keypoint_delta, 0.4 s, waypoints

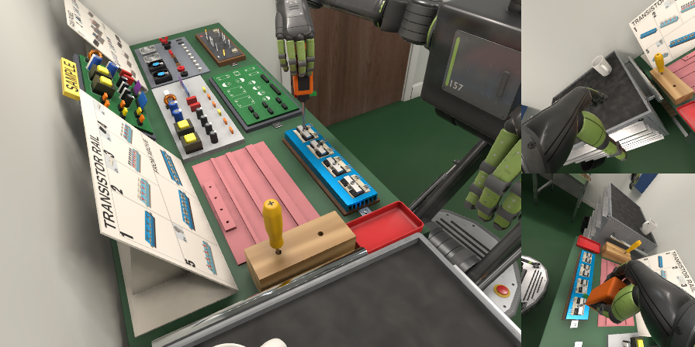R 57 406 785, 3 100 0, 6 0 -100, 36, tips 15 20 124, 21 71 125, 4 71 125, -12 69 121, -28 68 110. L 243 307 294, 0 100 0, 87 0 49, 96, tips 15 12 123, 21 -106 124, 4 -106 125, -13 -107 122, -28 -104 102. Base. Camera 1431, -7 68 73, 100 10 0

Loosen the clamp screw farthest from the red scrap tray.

R502507501499500484497500514t503541485i500479493m501489496r501492498l500500500 L500500500501501499501500499 B500501500
